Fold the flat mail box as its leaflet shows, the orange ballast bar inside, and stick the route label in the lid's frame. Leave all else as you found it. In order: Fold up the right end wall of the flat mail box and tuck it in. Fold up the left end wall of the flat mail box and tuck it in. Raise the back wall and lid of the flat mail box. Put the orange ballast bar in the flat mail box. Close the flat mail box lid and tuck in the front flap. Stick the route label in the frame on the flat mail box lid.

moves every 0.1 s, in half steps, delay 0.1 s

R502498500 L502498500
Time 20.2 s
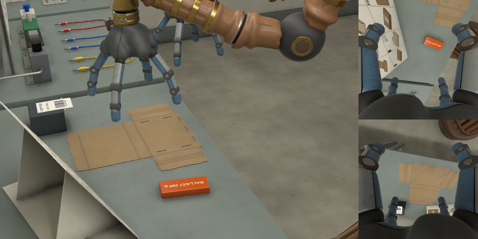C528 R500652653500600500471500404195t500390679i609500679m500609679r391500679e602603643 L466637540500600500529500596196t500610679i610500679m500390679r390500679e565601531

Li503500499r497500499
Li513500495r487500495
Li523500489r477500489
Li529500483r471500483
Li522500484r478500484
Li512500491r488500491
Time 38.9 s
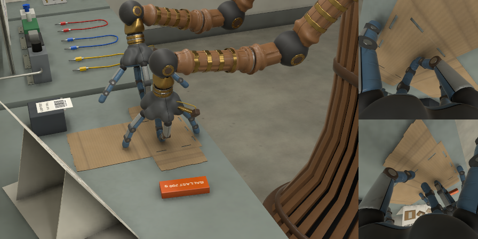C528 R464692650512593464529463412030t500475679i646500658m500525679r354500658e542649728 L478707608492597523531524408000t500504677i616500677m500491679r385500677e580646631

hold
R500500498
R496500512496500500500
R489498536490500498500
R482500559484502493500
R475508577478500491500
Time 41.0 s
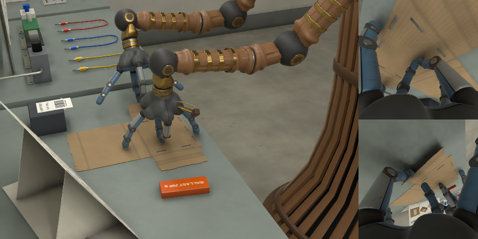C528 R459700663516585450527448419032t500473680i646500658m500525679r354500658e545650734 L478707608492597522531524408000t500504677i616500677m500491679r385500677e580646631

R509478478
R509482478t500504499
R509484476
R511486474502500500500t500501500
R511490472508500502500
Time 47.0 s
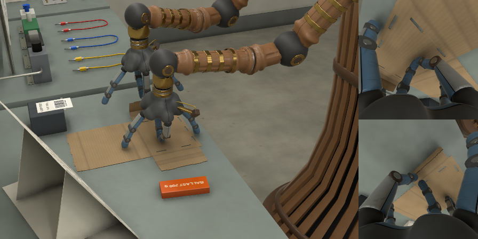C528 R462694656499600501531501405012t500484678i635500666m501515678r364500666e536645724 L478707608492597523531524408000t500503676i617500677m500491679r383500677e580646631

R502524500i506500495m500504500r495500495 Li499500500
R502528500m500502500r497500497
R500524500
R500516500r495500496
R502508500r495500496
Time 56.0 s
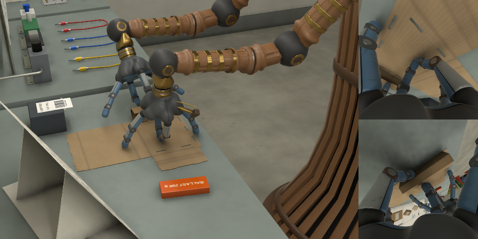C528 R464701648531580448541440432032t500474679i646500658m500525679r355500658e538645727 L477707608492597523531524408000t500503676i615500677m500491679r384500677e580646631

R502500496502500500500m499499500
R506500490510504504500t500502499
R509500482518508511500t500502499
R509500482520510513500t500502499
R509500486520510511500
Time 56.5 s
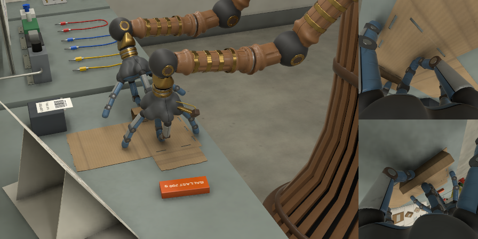C528 R464702647526584453541446426031t500475679i646500658m500525679r355500658e539647726 L477707608492597523531524408000t500503676i615500677m500491679r384500677e580646631

R506500488518510509500t500503500
R506502488518508509500
R506502488518502509500m499498499
R506502488518498509500t500502499
R506502488518494509500
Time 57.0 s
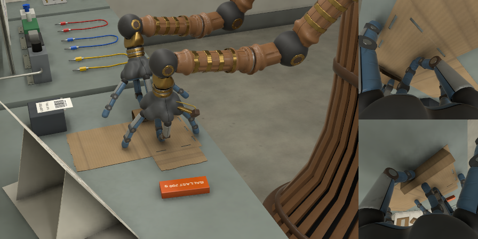C528 R465702645515593467539464415031t500475679i646500658m500526679r355500658e541648724 L477707608492597523531524408000t500503676i615500677m500491679r384500677e580646631

R504502490518492509500
R504502492520486509500m500497499
R504504492518480511500m500497499
R502504494512474508500
R502500496508470504500
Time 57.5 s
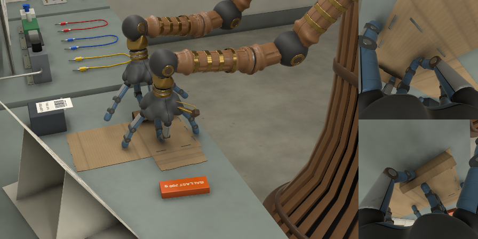C528 R466703643509598484551482416030t500475679i646500658m498525679r355500658e539646721 L477707608492597523531524408000t500503676i615500677m500491679r384500677e580646631

R500500496506468504500t500502499m502497499
R500500496504468504500e478482501
R502500498506470506500m503497499
R502502498508472508500
R502502498508474510500
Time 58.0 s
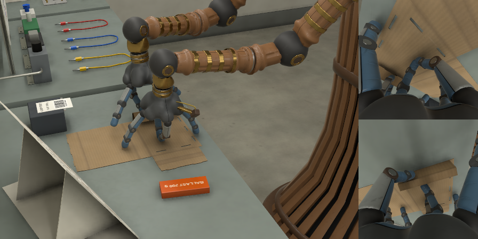C528 R466703643507599493573490433030t500475679i646500658m498525679r355500658e534643721 L477707608492597523531524408000t500503676i615500677m500491679r384500677e580646631

R502502498508474512500m504497498
R502504498509476514500
R502506498509476516500m505497498
R502508500507476514500m506498499
R502510502506478510500
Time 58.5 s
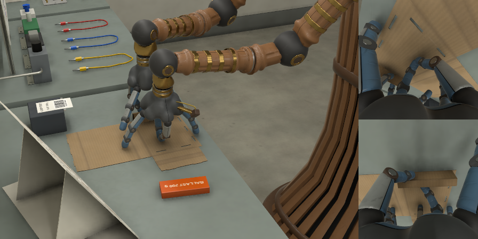C528 R466704643496600502588505452029t500476679i646500658m497524678r355500658e535643722 L477707608492597523531524408000t500503676i615500677m500491679r384500677e580646631

R502510502502484502500m507498499
R500510504500488498500m508498499
hold
R502506502500496498500t500500501m508498500
Rt500499501
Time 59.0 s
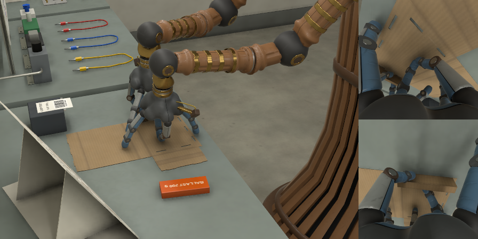C528 R465705644491600503593509464028t500477678i646500658m499524678r355500658e535643724 L477707608492597523531524408000t500503676i615500677m500491679r384500677e580646631

Rm508498500
Rm507498499
hold
hold
hold
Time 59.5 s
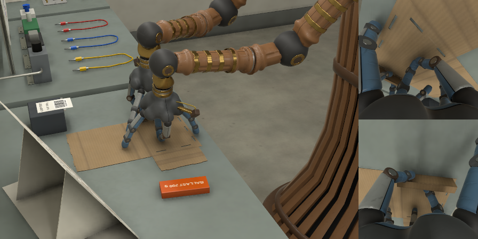C528 R465705644492600503593509464029t500476679i646500658m501525679r355500658e535644724 L477707608492597523531524408000t500503676i615500677m500491679r384500677e580646631

R502502498498514494500
R500502498494530490500m505499499
R500500498494536490500
R502498498494536490500m502499499
R502496498492532490500m500499499
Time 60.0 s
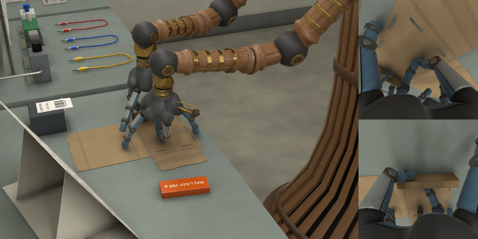C528 R465705644497600501585503448031t500474679i646500658m504524679r355500658e535643722 L477707608492597523531524408000t500503676i615500677m500491679r384500677e580646631

R502492498490528488500
R502490498490528488500m499499500
R502490498488526488500t500503498m498499500
R500492500487510485500t500504498m497498500
R498492502483492481500m497498500
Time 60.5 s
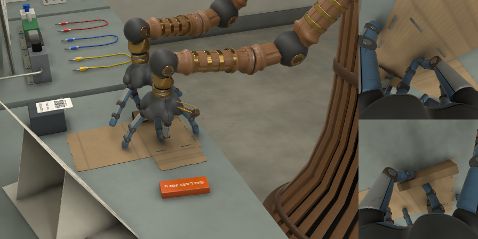C528 R466703643508599491566488426033t500472680i646500658m504525679r355500658e536644721 L477707608492597523531524408000t500503676i615500677m500491679r384500677e580646631

R496492504479486479500t500505497m497498499
R496492506479486479500t500506497m498497499
R496490506481484479500
R496492504481482481500t500506498
R496494504485478483500t500506498
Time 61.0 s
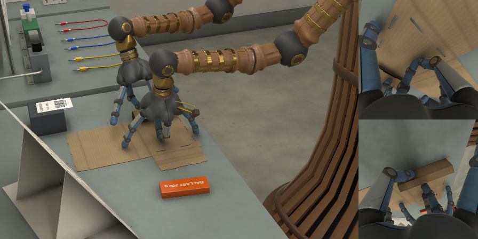C528 R465701644528593476569463438032t500474679i646500658m499525679r355500658e531639721 L477707608492597523531524408000t500503676i615500677m500491679r384500677e580646631

R496496502491472486500t500506498
R496496500492468488500m502498499
R496496502492470490500
R500498500498474500500
R502500498504478512500t500505497m504496498
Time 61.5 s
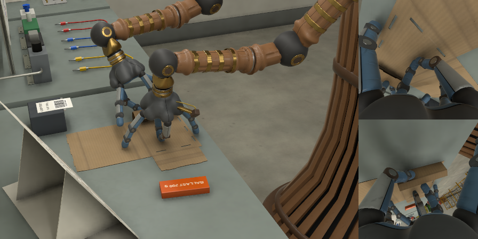C528 R464700646548585476576447462031t500475679i646500658m497526679r354500658e520628715 L477707608492597523531524408000t500503676i615500677m500491679r384500677e580646631

R504502496507480518500
R504504498507480520500m507495498
R504504500507484520500
R504506500505488522500t500504498m508495498
R504506500503492518500m509494498
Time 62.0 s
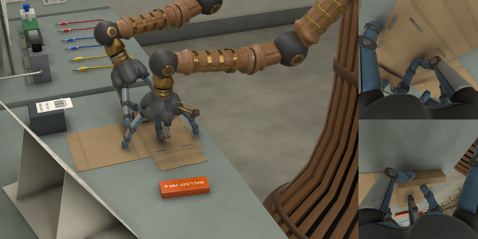C528 R464701646538592489588460474031t500476678i646500658m494526679r354500658e521629715 L477707608492597523531524408000t500503676i615500677m500491679r384500677e580646631

R502506502503494514500t500503499
Rm514493497
R502504500m515493497
Rt500502499m516493497
Rm517493497
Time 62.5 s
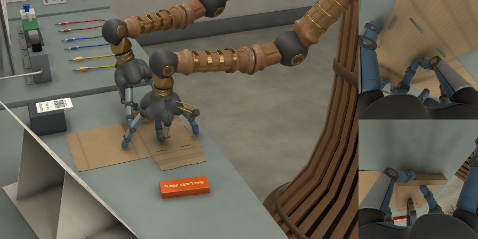C528 R464702647530595492592469476030t500477678i646500658m492526679r354500658e524632718 L477707608492597523531524408000t500503676i615500677m500491679r384500677e580646631

Rt500501500m515492497
Rm516492497
R502504498500498502500m517492497
R502506500502500506500
R504506502502502510500t500501500m518492496
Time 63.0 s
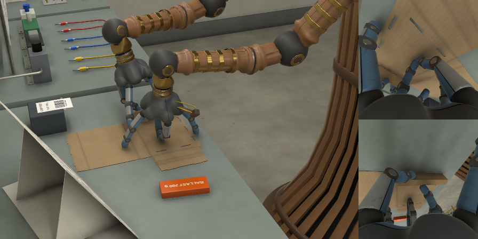C528 R464702647530595492592469476030t500476678i646500658m493526679r354500658e524633718 L477707608492597523531524408000t500503676i615500677m500491679r384500677e580646631

R504506502502504512500m519491496
R502506500502502510500t500501500m520492496
R502504498502500506500m520492496
Rt500502499m521493496
hold
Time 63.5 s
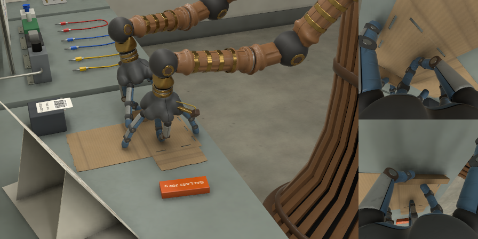C528 R464702647523597493593476471030t500475680i646500658m497524679r354500658e527636721 L477707608492597523531524408000t500503676i615500677m500491679r384500677e580646631

Rm521493495
Rt500503498
R502506498m522494496
R502508498500498504500t500504498m522494496
R504508500500500506500t500504498
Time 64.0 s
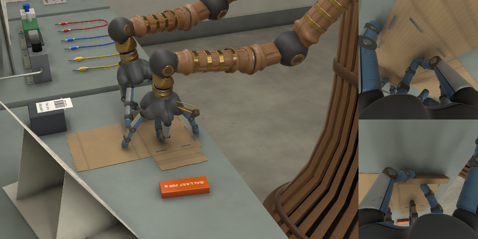C528 R464702647522597493592477470031t500474679i646500658m498524678r354500658e527636720 L477707608492597523531524408000t500503676i615500677m500491679r384500677e580646631

R504510500m523494496
hold
R502508500502496502500t500505498
Rm523495496
hold
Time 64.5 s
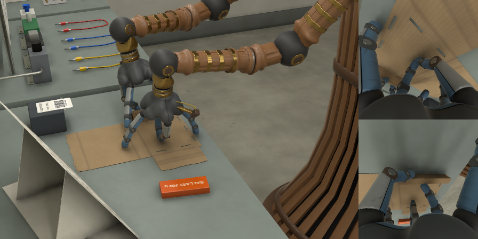C528 R464702647521597492592478468031t500474679i646500658m499524678r354500658e528637721 L477707608492597523531524408000t500503676i615500677m500491679r384500677e580646631

R504508500500498502500t500506498
R504506498500512500500m524495496
R504504498500524498500
R506502498500526498500e506506506
R508502498500522500500
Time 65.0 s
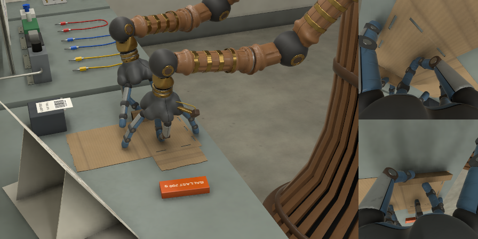C528 R464702647521597489586476455030t500475679i646500658m506524678r354500658e529638721 L477707608492597523531524408000t500503676i615500677m500491679r384500677e580646631

R508500498500522500500t500506497m517495496
R508498496500522500500m511495497
R508498496502520502500m505495498
R508494496502518504500t500508497m501496499
R506492496504518506500t500508496m499497499
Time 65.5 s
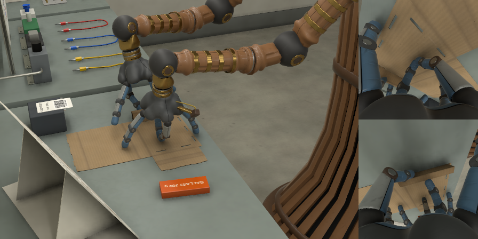C528 R464702646518597485575477438030t500473680i646500658m516522677r354500658e532641722 L477707608492597523531524408000t500503676i615500677m500491679r384500677e580646631

R506490496504518506500t500509496m497499500
R506484494506518506500m495500500 L502506502
R504480494508516506500t500508496m489503501 L502496502
R506478492508516506500m490504502 L502488502
R508476492508516508500m490503502 L502478502r501500500
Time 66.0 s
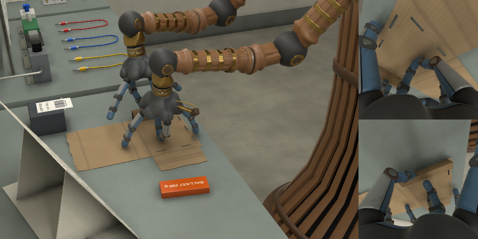C528 R465699646511599487565483426026t500476678i646500658m510522677r354500658e535643723 L477707609492597523531524408000t500504677i615500677m500491679r384500677e580646631

R506468494510516508500t500496502 L504456498t500481487
R506464496510514506500t500494503 L506444494e482484507
R504476496506508504500t500494503 L504460494e484484505
R502492498 Le488490500
hold
